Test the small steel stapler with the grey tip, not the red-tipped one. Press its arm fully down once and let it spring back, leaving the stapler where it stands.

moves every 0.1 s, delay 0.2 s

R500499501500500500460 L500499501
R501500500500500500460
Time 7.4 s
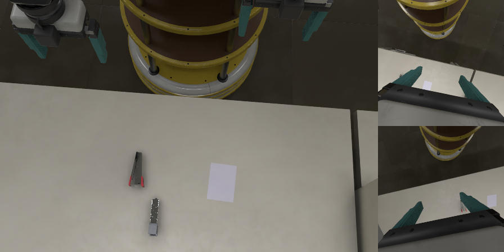C572 R438666340500600500600500492110e445556418 L536656347500600500600500492110e549550426

R502501498499500500460
R503502494
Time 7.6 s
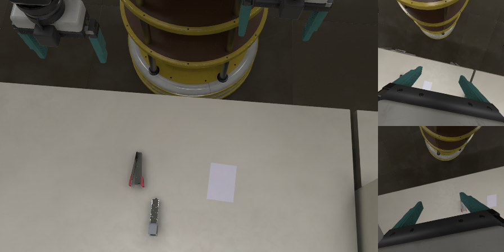C572 R438666340500600500600500492110e445556418 L536656347500600500600500492110e549550426

R504504491499500500500
R505507488498500500460
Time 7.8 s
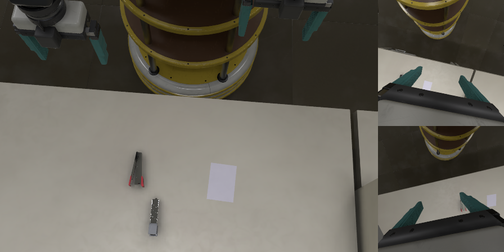C572 R439667339500600499600500492106e445556417 L536656347500600500600500492110e549550426

R507509486497500500460
R508510484496500500460
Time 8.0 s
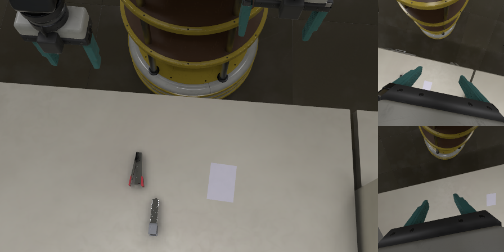C572 R440668337500600499600500492063e445557415 L536656347500600500600500492110e549550426

R509512480496499501465
R511514477496499501500
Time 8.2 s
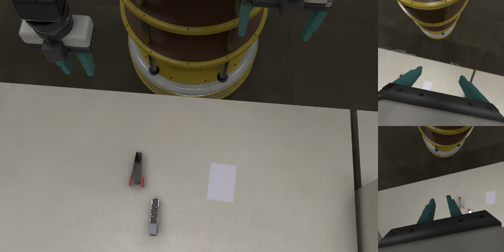C572 R441671333500600497600500492024e446559413 L536656347500600500600500492110e549550426

R512515475496500500500
R512515473495500500500
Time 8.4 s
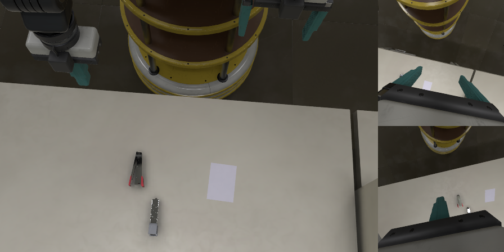C572 R444674328500600494600500493000e447560410 L536656347500600500600500492110e549550426

R513517471495499500500
R514518468494499500500
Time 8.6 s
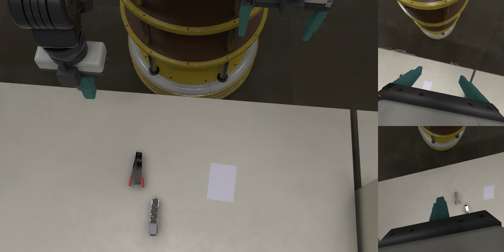C572 R447678321500599490600500493000e449565403 L536656347500600500600500492110e549550426

R514517465494500500500
R515517464494500501500
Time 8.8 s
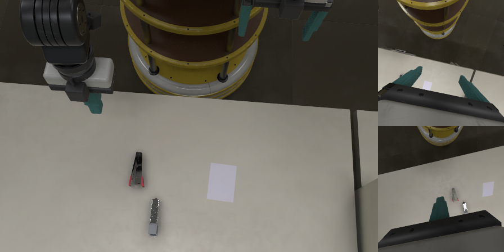C572 R449681315500599487600500494000e450567401 L536656347500600500600500492110e549550426

R517519465494499501500
R517520466494499500500
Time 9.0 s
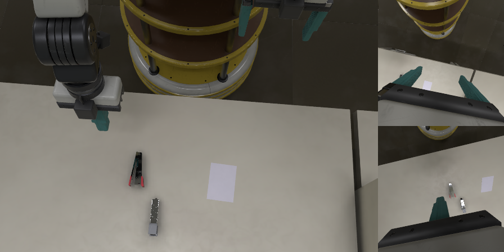C572 R453685307499599483600499494000e451571395 L536656347500600500600500492110e549550426

R515519466494500500500
R515518466494500500500
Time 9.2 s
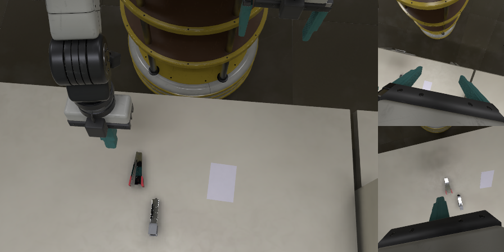C572 R457690299499598479600500494000e454576390 L536656347500600500600500492110e549550426

R516518467494499500500
R515518469494499501500
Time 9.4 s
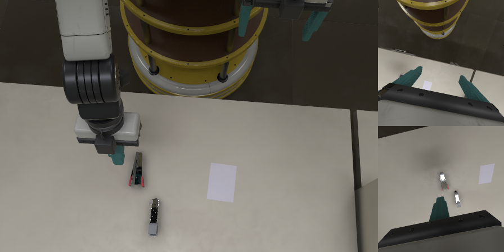C572 R460694291499597476600500494000e456582385 L536656347500600500600500492110e549550426

R513517470494500501500
R513515472494500500500
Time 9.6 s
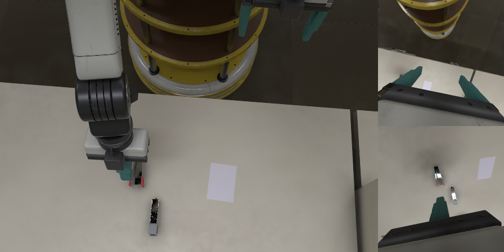C572 R464699284499596472600499495000e459588381 L536656347500600500600500492110e549550426

R512513473495499500500
R511513474495499500500
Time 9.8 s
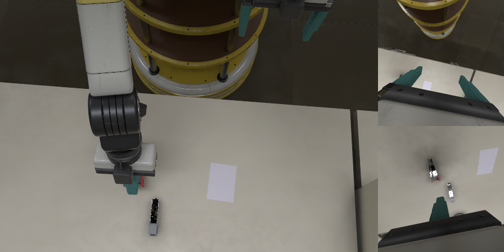C572 R467703277499595468600500495000e462594377 L536656347500600500600500492110e549550426

R510514476495500500500
R509512478496500501500
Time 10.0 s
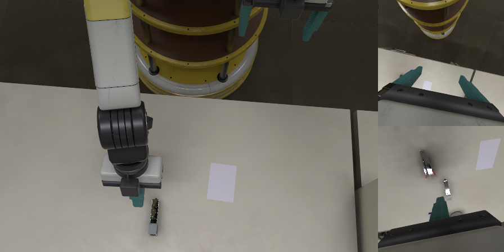C572 R470706271499594465600500496000e463600374 L536656347500600500600500492110e549550426

R508509480496500501500
R507507483496500500500
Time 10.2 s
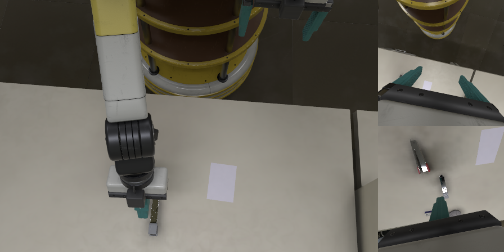C572 R472709265499593462600500496000e465606371 L536656347500600500600500492110e549550426

R505505486
R504503490498499500500
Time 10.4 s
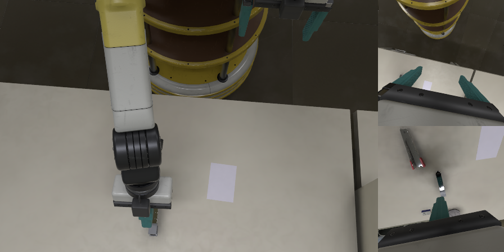C572 R474711261498592460600500496000e467612369 L537656347500600500600500492110e549550426

R502502494
R501501498499500500500
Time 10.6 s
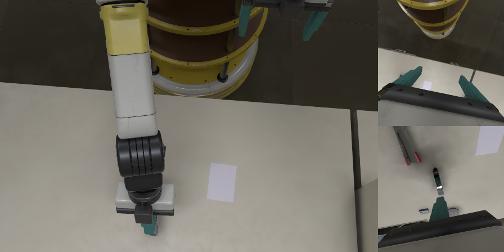C572 R475713257499591459600500497000e468617367 L536656347500600500600500492110e549550426

hold
hold
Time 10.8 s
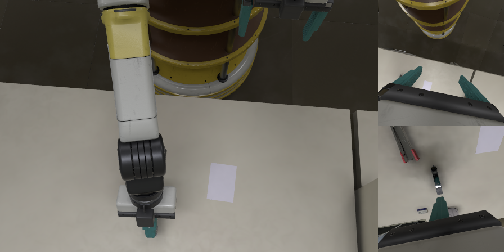C572 R475713256499591458600500497000e468618367 L536656347500600500600500492110e549550426

hold
hold
hold
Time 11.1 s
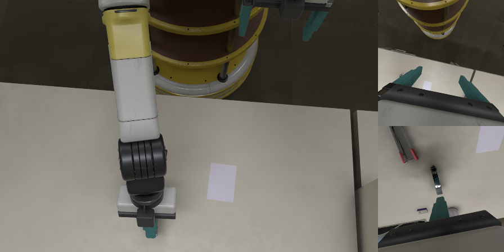C572 R476713256499591458600500497000e468619367 L537656347500600500600500492110e549550426

R499498502
hold
R499498502
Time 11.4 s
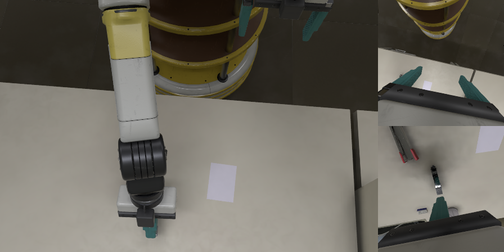C572 R476713256499591458600500497000e468619367 L537656347500600500600500492110e549550426

hold
hold
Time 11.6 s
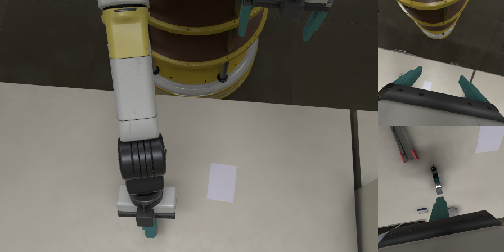C572 R475713257499591458600500497000e468618367 L536656347500600500600500492110e549550426

R500501501
R500504501
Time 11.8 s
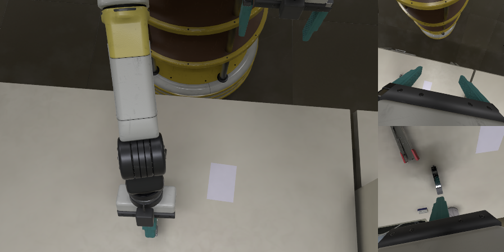C572 R475713257499591458600500497000e468618367 L536656347500600500600500492110e549550426

R500505501
R500505501
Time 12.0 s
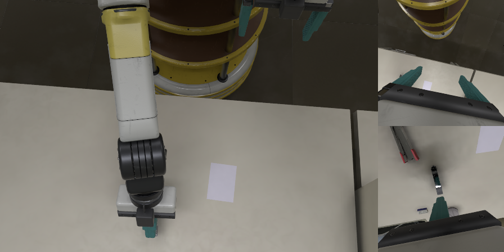C572 R475713257499591458600500497000e468618367 L536656347500600500600500492110e549550426

R499506501
R499507501
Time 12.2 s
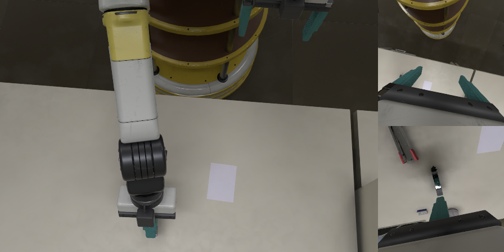C572 R476715256499591458600500497000e468619367 L536656347500600500600500492110e549550426

R500507501
R500505501
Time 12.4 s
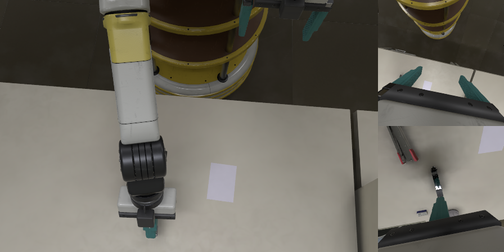C572 R475716256499591458600500497000e468620367 L536656347500600500600500492110e549550426

R499503501
R499503502
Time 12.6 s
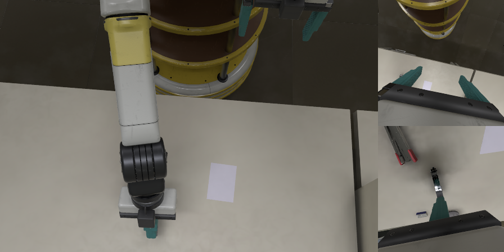C572 R476718256499591458600500497000e468622366 L536656347500600500600500492110e549550426

R500502501
R500502501
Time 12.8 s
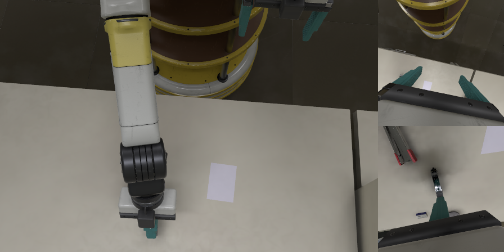C572 R475719256499591458600500497000e468622366 L536656347500600500600500492110e549550426

R499502501
R499502501
